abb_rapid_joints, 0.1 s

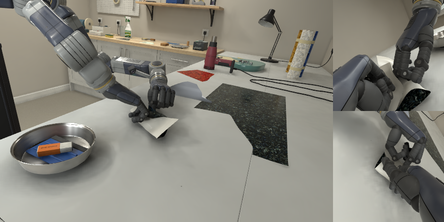R joints -51 86 110 66 -54 -64 -88, 571 56 -3, 1 1 -100, 53 85 1, 0, tips 65 95 80, 23 68 99, 4 71 105, -12 67 100, -30 60 86. L joints 32 39 -35 58 95 -61 -67, 623 128 13, 23 -62 -75, -59 53 -61, 0, tips 21 -44 80, 18 -48 124, 6 -43 75, -10 -40 66, -22 -39 60. Torso joints 598. Camera 897 -363 282, -39 83 -41, 88 46 9
T_ROB_R: MoveAbsJ [-51.4,86.1,109.5,65.5,-54.4,-63.6,-88.1], vmax, fine, tool0;
T_ROB_R: g_MoveTo 0.0;
T_ROB_R: Set_thumb [64.5,95.2,79.9];
T_ROB_R: Set_index [22.5,68.2,99.2];
T_ROB_R: Set_middle [4.5,70.9,105.0];
T_ROB_R: Set_ring [-12.3,66.8,100.1];
T_ROB_R: Set_little [-30.4,59.8,86.0];
T_ROB_L: MoveAbsJ [32.5,38.6,-35.5,58.0,94.9,-60.8,-66.8], vmax, fine, tool0;
T_ROB_L: g_MoveTo 0.0;
T_ROB_L: Set_thumb [21.3,-43.9,80.2];
T_ROB_L: Set_index [17.6,-47.6,124.1];
T_ROB_L: Set_middle [6.3,-43.3,74.6];
T_ROB_L: Set_ring [-9.8,-40.2,66.1];
T_ROB_L: Set_little [-21.7,-39.2,59.6];
Set_torso [597.6];

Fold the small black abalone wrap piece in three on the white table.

T_ROB_R: MoveAbsJ [-50.6,85.4,109.6,64.6,-55.6,-63.6,-86.8], vmax, fine, tool0;
T_ROB_R: Set_thumb [64.2,95.9,79.7];
T_ROB_R: Set_index [22.5,69.3,99.2];
T_ROB_R: Set_middle [4.5,69.5,105.0];
T_ROB_R: Set_ring [-12.4,64.0,99.5];
T_ROB_R: Set_little [-30.5,60.4,85.8];
T_ROB_L: MoveAbsJ [31.8,38.6,-35.5,56.6,95.1,-60.8,-67.8], vmax, fine, tool0;
T_ROB_L: Set_thumb [20.3,-43.9,80.2];
T_ROB_L: Set_index [19.6,-34.6,118.1];
T_ROB_L: Set_middle [6.3,-43.3,74.5];
T_ROB_L: Set_ring [-9.9,-40.2,66.0];
T_ROB_L: Set_little [-21.7,-39.3,59.7];
Set_torso [596.6];
